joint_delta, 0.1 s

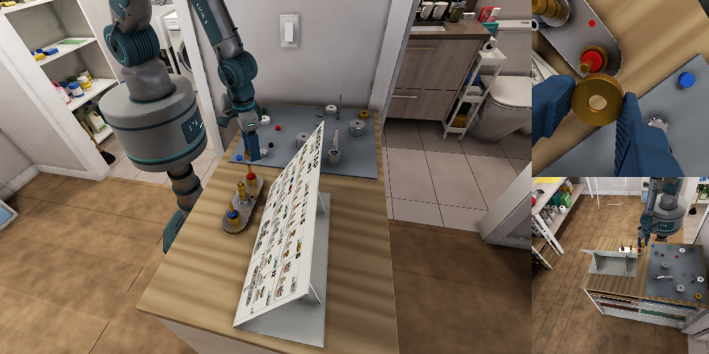R joints 21 34 122 1 23 -55, 452 -165 118, 0 0 -100, -54 84 0, 42. Torso joints 305. Base. Camera 694 -761 615, -23 68 -70, 97 24 -8

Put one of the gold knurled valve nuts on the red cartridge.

R522505490492506510494
